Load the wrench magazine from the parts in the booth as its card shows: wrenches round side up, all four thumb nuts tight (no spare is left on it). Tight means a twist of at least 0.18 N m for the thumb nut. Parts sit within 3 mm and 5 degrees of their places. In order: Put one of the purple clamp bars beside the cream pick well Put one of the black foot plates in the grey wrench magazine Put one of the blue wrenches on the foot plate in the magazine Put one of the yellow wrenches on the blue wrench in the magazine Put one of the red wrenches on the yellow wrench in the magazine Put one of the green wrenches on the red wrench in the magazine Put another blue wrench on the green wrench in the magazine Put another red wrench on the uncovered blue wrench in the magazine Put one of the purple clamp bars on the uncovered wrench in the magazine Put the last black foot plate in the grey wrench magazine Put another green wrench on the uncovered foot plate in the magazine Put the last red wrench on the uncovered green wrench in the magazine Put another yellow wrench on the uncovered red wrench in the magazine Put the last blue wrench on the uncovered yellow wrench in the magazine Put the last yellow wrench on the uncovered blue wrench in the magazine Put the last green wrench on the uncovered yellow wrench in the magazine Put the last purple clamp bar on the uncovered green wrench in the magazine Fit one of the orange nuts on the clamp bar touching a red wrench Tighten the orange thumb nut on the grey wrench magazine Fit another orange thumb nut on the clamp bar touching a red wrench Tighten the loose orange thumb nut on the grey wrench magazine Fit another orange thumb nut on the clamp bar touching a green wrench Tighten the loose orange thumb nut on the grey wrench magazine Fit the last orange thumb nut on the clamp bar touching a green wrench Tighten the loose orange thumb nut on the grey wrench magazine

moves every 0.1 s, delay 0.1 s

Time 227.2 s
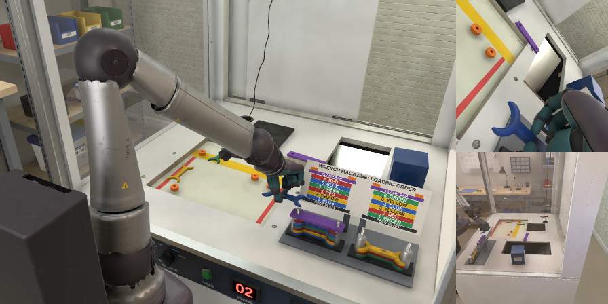C529 R541651453523597492548495587003t518533606i518559608m507545563r490542556l478541552e453548403

R557500467i501495498e533512534
R558501467501500500500t500506497i501494497e539515534
R558501466i501493497
R559500465501501500500t500508496i501492496r500501499l500501499
R559500466
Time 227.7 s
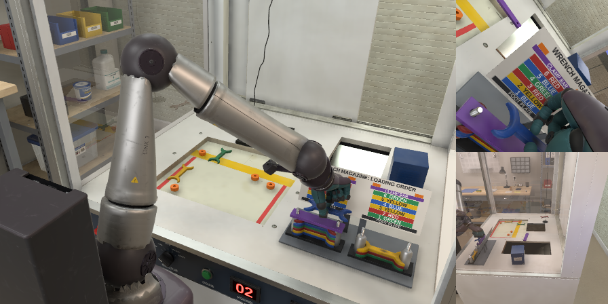C529 R566651438523597493548495587003t517534606i519559608m507545563r490542556l478541552e468553416

R557501467t501509496i502491495e551524515
R554503468i502491495e551525510
R546505471501500500500e545523505
R536505477
R523504485
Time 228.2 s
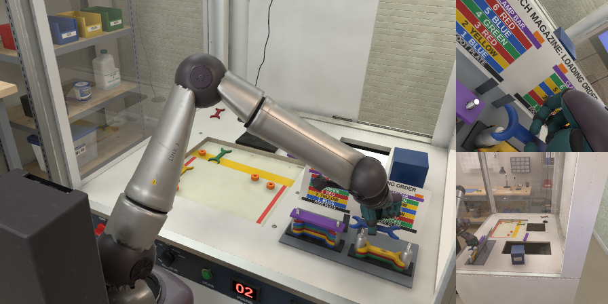C529 R590653424522597493549495587003t517534606i519558608m507545563r490543556l478542551e492564422

R512501493
R504500497t501506497i500494497m500500499
Rt501503498i500496498
R499499499
Rm500500501r500500501l501499501
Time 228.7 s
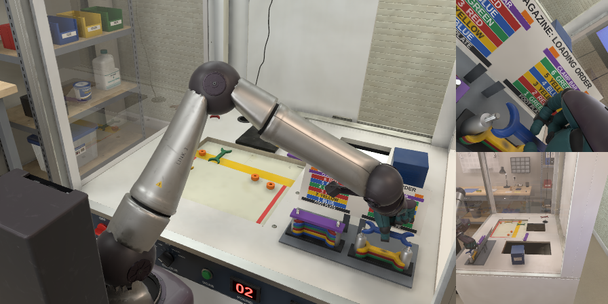C529 R594653422522597493549495587003t518533606i519558608m507545562r490543556l478542551e495566422

hold
hold
R498499500
hold
hold
hold
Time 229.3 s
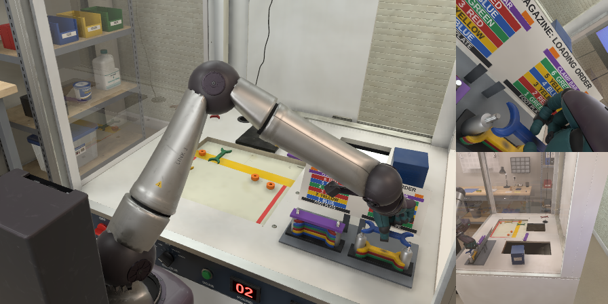C529 R593653422522597493549495587003t518533606i519558608m507545563r490543557l478541552e495566422

R499507501501498501500
R500515502501496503500
R500522502
R500524501
R499522500
R499520499
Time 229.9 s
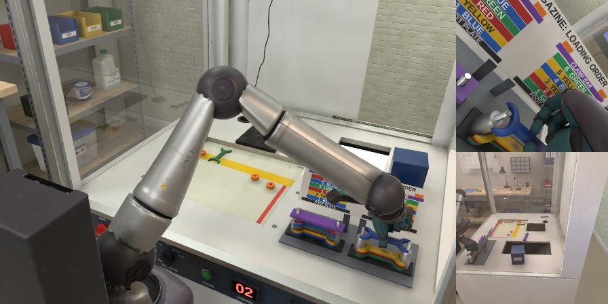C529 R593660423520598495546495589003t518533606i519558608m507545563r490543557l478541552e499569422

R499516499e508508505
R499512500e506507505
R499507500
hold
Rt499504498
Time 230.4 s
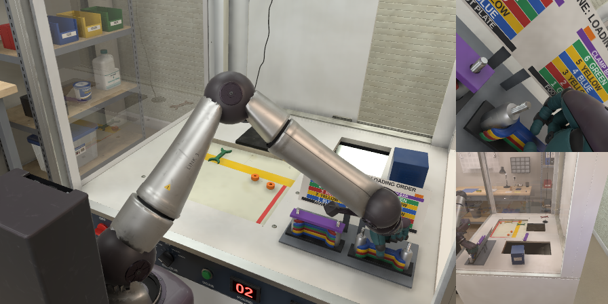C529 R593667423520598495546495589003t518533606i519559608m507545563r490543557l478541552e502572424

Rt500505498i501494497
Rt500506497i501494496
Rt500507497i501493496r499500499
Rt500503499i501496498
Rt501500500i500499500r501500500
R500500500t500497500i500502500r501500500
Rt500495501i500504500
R499496499t499493501i499507500m500499503r500499502l500499502
R498488496t500497500m500499506r500497503l500499504
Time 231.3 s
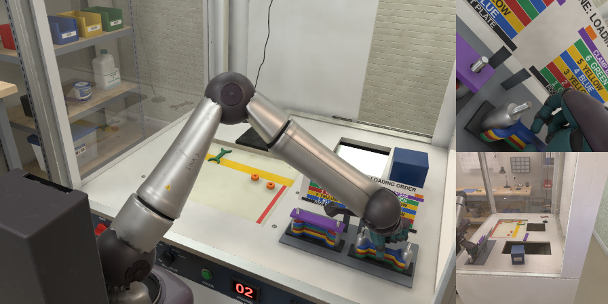C529 R594667423520598495546495589009t518530607i518562608m507545563r491543556l478541552e502572424

R496476493i499503500m500500506r499498506l500499503
R494464492m500500506r499500504l501498503
R485460499500497500500m500500505r500500503l501498503
R470465512499492500500r500500502
R456477523499487500500r500500502l500500502e463478496
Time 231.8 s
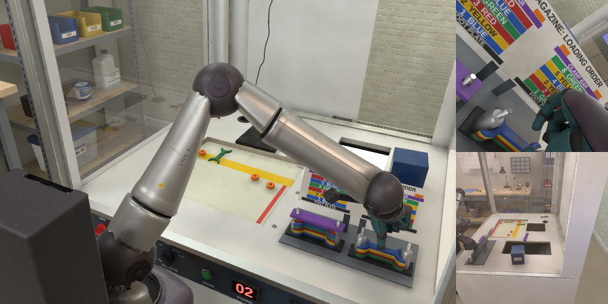C529 R590655422520598495544495589012t518528606i517566608m507544573r490540563l479538557e497567421

R447490531498483500500r500500502e462480497
R444498533498482500500r500500502e464482495
R443501533498481500500m500500501l500501501e465483492
R441502533499481500500e466484489
R441502534499481500500
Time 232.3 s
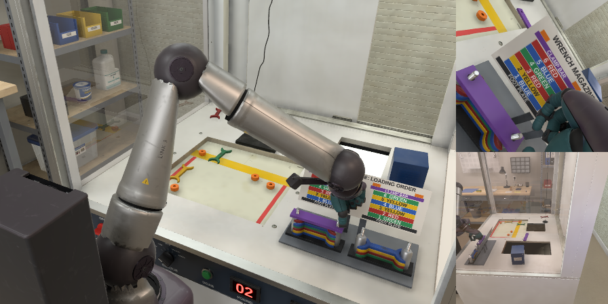C529 R568651436522598498521498598012t518528606i517566608m507544574r490540566l479539559e481557419

R441503535498481500500
R442504535498481500500
R442505535498481500500
R443505534499481500500
R444506536499482500500e481495492
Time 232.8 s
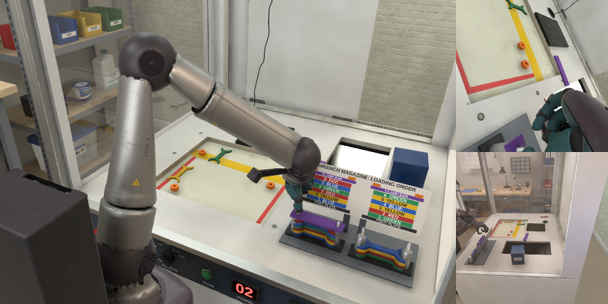C529 R543653452523597502492500600012t518528606i517566608m507544574r490540566l478539559e468552412

R446508538499482500500
R449510541499481499500
R451511544499481499500
R453512546499481499500
R454512547499481499500
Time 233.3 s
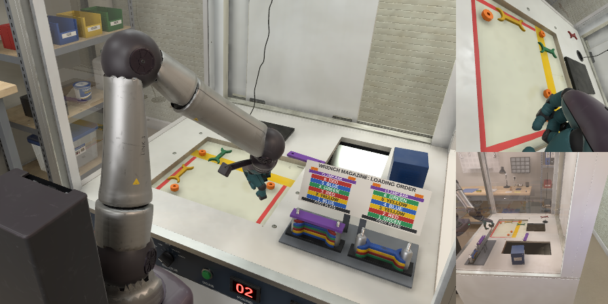C529 R520657470523597506465503594012t518528606i517566608m507544574r490540566l478539559e461550411

R455513547499481499500e494508523
R456513547499481499500e493510526
R456513546500481499500e493512528
R455513547500481499500
R455513547500481499500
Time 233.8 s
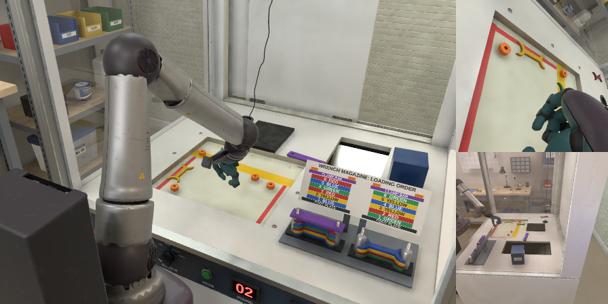C529 R501663492522597510440505580012t518528606i517566608m507544574r490540566l478539559e459554421

R455513547500482499500
R456513547500482499500
R456514548500481498500e491521532
R458514547500481498500e490523533
R460513545500482499500e490524532
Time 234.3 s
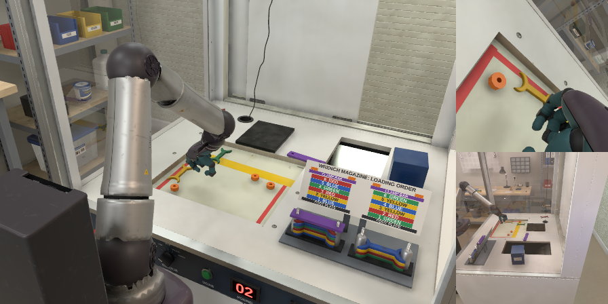C529 R482670513521597515420508560012t518528606i517566608m507544574r490540566l478539559e456561434

R465510539501485499500e492522527
R471508531501489499500
R480505520501493500500
hold
hold
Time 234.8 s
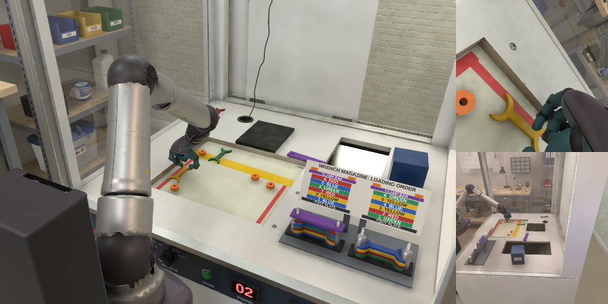C529 R469674528519596519411509544012t518528606i517566608m507544574r490540566l478539559e452570445

hold
hold
R500500499
hold
R501500499
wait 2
R501504498
R501508498
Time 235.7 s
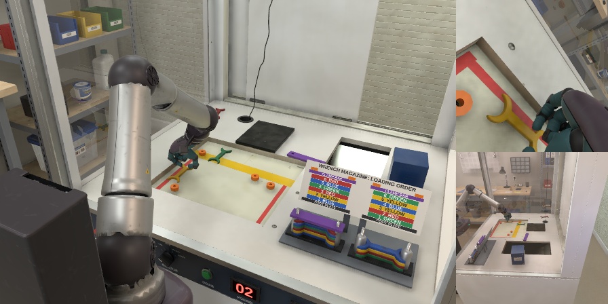C529 R469674529519596520410508544012t518528606i517566608m507544574r490540566l478539559e453570445

R501513498
R501514498
R501513498
R502509499
R505506499
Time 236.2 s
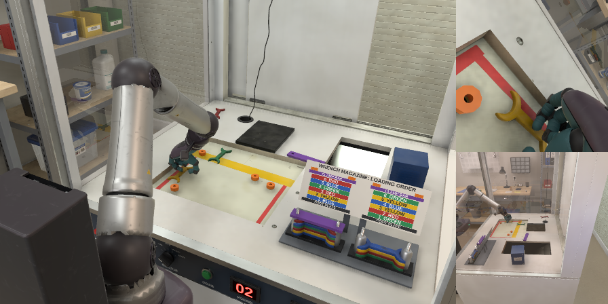C529 R469679528518596519410508544012t518528606i517566607m507544574r490540566l478539559e454572447

R509505498
R512505498
R512503498
R507496498501500501500i500500502
R501487499502500504500i500500503
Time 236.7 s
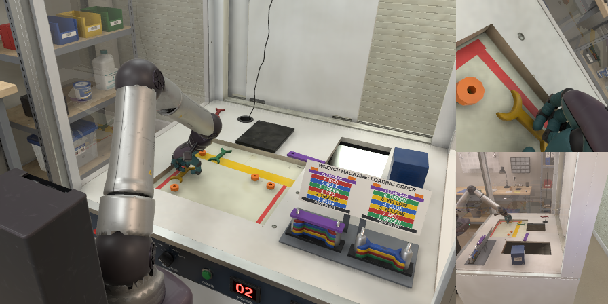C529 R471679528518596520410507543012t518528606i518565606m507544574r490540566l478539559e456573448

R494483501503500507500e504495495
R488484502504500509500i499500500e503495496
R490490501i500500499
R495495500
R499498499501500501500
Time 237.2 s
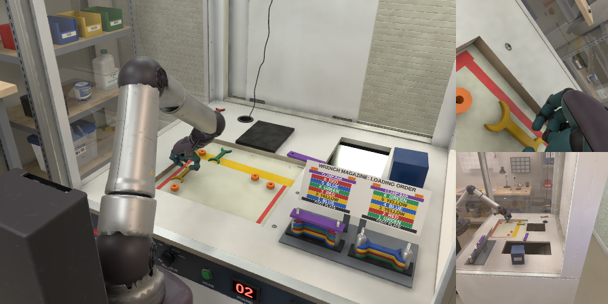C529 R468675529509597524410497544012t518528606i517566608m507544574r490540566l478539559e457571446

hold
hold
hold
R498503499
R497508499
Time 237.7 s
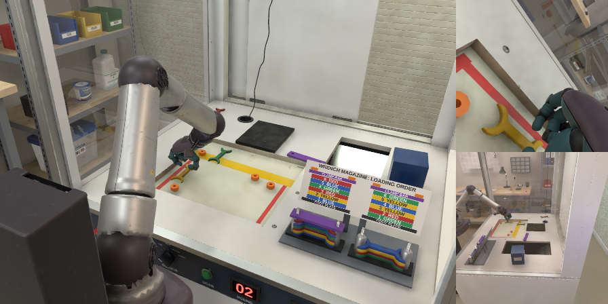C529 R468674529508597525410497544012t518528606i518566608m507544574r490540566l478539559e458571446

R496514500
R496517500
R498517499
R499514499
R500508499
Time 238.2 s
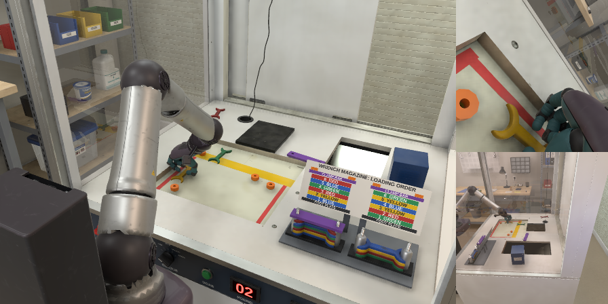C529 R467681530508597525410497544012t518528606i518566608m507544574r490540566l478539559e458574449

hold
hold
Rt500505501i500495501
hold
hold
Ri500495500
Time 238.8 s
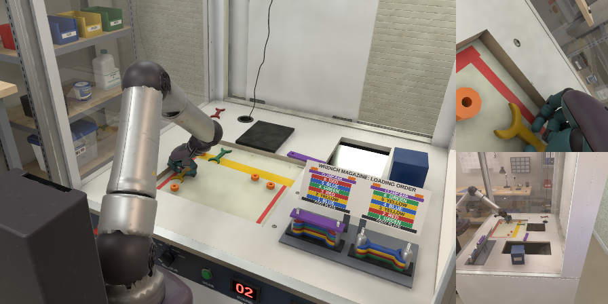C529 R466681530508597525410497544007t517531606i518562608m507544574r490540566l478539559e458574449

Ri501495500
Rt500502500
R500501498t500500499i500499499
R500498497t501504498i501496498m500500497r500500498l501500498
R500493497t501507496i501493496r500500497
R500486498m500500497l501500497
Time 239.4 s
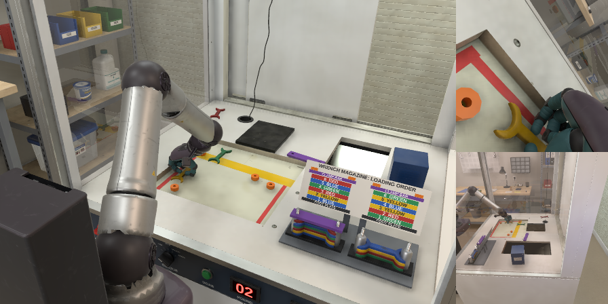C529 R466682530508597525410497544004t517533606i518558607m507544574r490540565l479539559e458574449

R500478499t501506497i501493497m500500497r500500497
R500475500t500503499i501496499m500500497r500500497l500500498
R501481500m500500497r500500497l500500498
Rm500500497r500500497l500500498
Rm500500497l500501498
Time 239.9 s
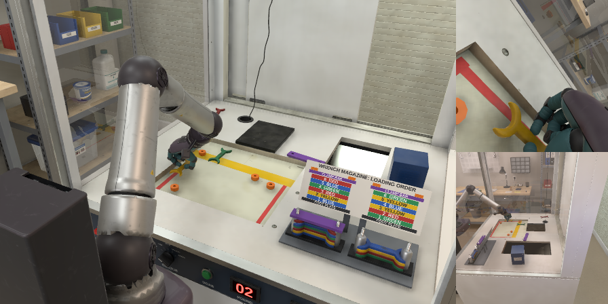C529 R466674530508597525410497544003t518533606i519558608m507544569r490540561l479539555e457570446

Rt500504498i500495498m500500497r500501498l500501498
hold
hold
R507496490500503500500m500501499r499501499l500501499e498496495
R516494481500506500500e500490488
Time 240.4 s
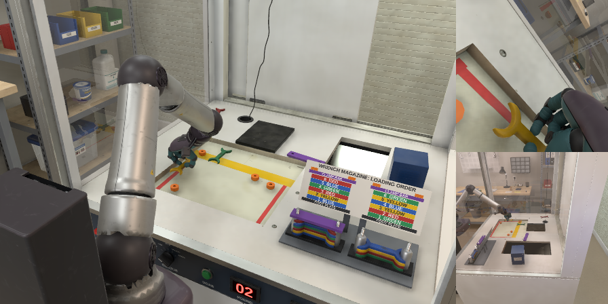C529 R466673530508597525410497544003t517533607i518558608m507544565r491541558l479540552e457570445

R527489468500510500500e503483479
R536486460500514500500e506478473
R541485455500517501500e506477469
R542485454500518500500t500505497i501494497m500500499r500501499e506478469
R542484453500518500500t501506497i502493496e505479468
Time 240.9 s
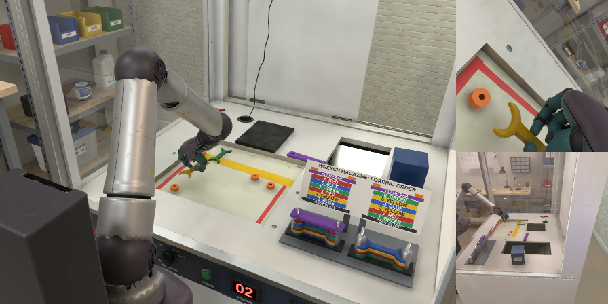C529 R480669515513597523420496560004t517533607i518558608m507545564r490542557l478541552e459561433

R542483452499518500500t501507497i502492496e504480467
R543484451499518500500t501508496i502491495e503483467
R544485452499519500500t501509495i501491495e502485469
R544485452500519500500t501510495i501490495e502487471
R544485452500518500500l500500499
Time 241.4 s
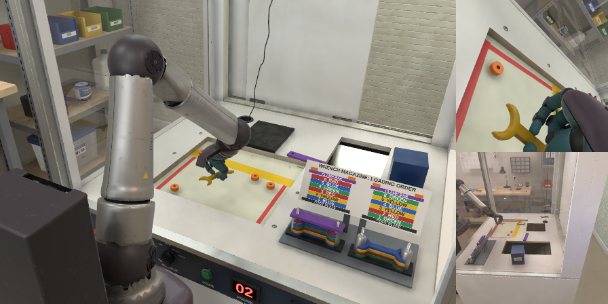C529 R496663496518597519437497577003t518533607i519558608m507545563r490543556l478541551e460555422

R543485452500518501500
R542484453499518501500t501509495i501491494r500501499
R542484453499519500500t501508496i501492495
R543485453499519500500t500507496i501493496
R545486453500518500500t500506497i501494497
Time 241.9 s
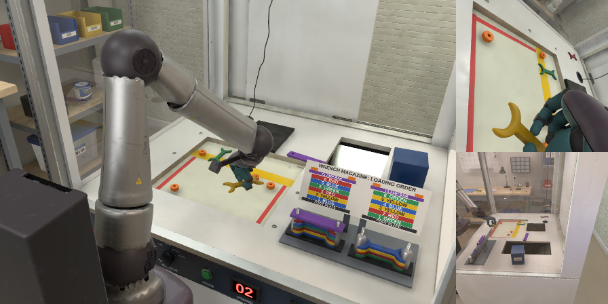C529 R515656476521597513461496592004t518533607i518558608m507545563r490543556l478541551e461550410

R547488454500518500500t500505497i501495497
R550490456500518500500l501500501
R552492458500519500500r500500501e509503506
R554495462500519500500
R556498466499518500500
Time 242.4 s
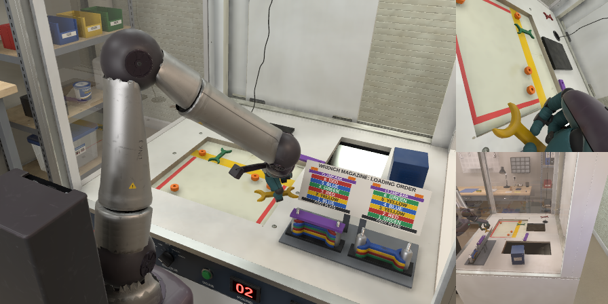C529 R536651456524597507488496599004t518533607i518558608m507545563r490543556l478541551e463549406

R558500468499518500500
R559500469500518500500t500504498
R559500469500519499500e529515522
R558500469500519499500
R557500469500519499500t500506497i501494497r500500499
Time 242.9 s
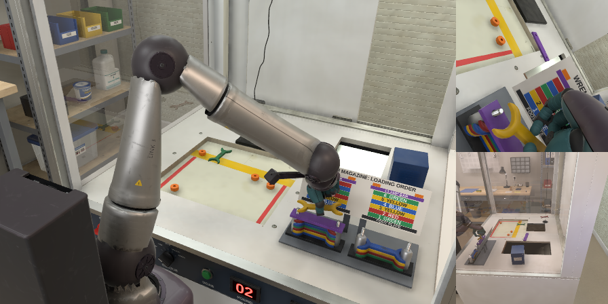C529 R561651442524597500515496599004t518533607i518558608m507545563r490543557l479541551e474554414

R556500469500518500500i501493496
R554501470500517500500t501508496i502492496
R550503472500516500500i502491495e533520512
R542504477500512499500t501509495e529519509
R531505482500508499500t500510495i501490494e524516506
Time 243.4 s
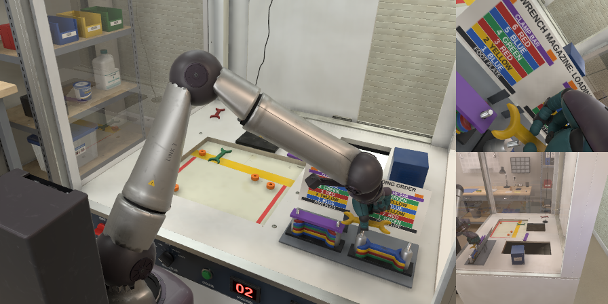C529 R585651428522597493541497591004t518533607i519558608m507545563r490543556l479541551e489562421

R518503488
R508501494t501509495i502492495l500500499
Rt500506497i501494497m500500499
Rt500504497i501495497
Rm499500500l500500501
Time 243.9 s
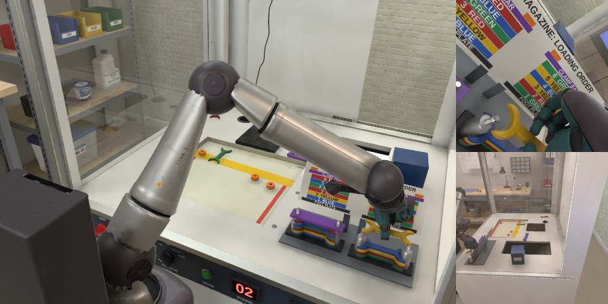C529 R594653423522597492547496588004t517533607i519558608m507545563r490543556l478541551e495566422

Rm500500501
Rt500504498
hold
R498499500
R498498500
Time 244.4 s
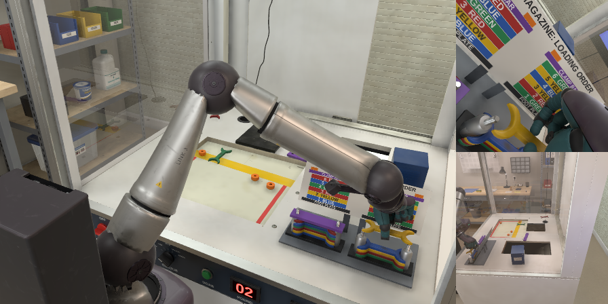C529 R594653423523597492547496588004t517533607i518558608m507545563r490543556l478541551e495566422

hold
hold
hold
R499509499501500502500
R499518499502500504500
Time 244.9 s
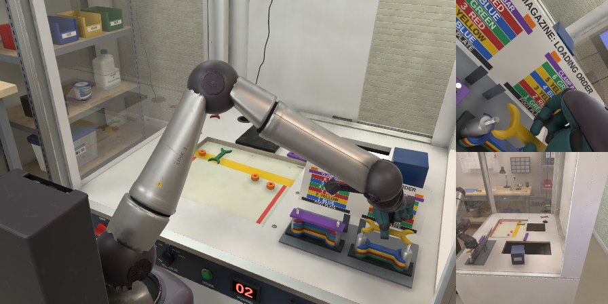C529 R593653424522597492547496588004t517533607i518558608m507545563r490543556l478541551e495566422

R499525499
R499526498
R498522499500500501500
R499517499499500500500
R499510499499500500500
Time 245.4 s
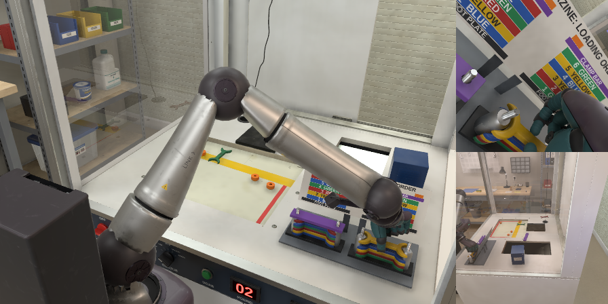C529 R593663423519598493547497588004t517533607i518558608m507545563r490543556l478541551e500569422

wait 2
Ri501496498
Rt500501499i500498499
Rt500499500i500501500
R499499499t500496500i500503500
R498493497t500494500i499505500
R496484495t500494501i499507500m500499505r500498503l500499501
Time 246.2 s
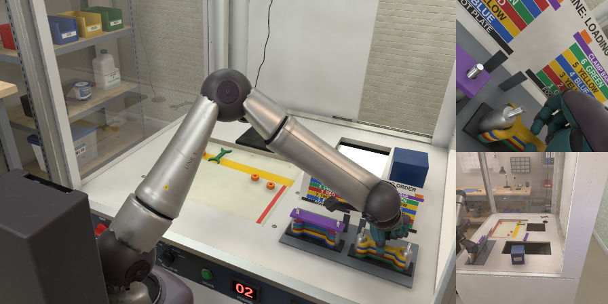C529 R593665423519598492547498588006t517532606i518559608m507545563r490543556l478541551e500570423

R494471494t500498500i499505500m500498507r500499503l501498505e487489497
R490463496500498500500t500501500m500499507r500498507l500499504e481486497
R475467507500494500500m499500506r500500504l501499503
R459477520500489500500r500500504l500500502
R448488530500486500500r500500502
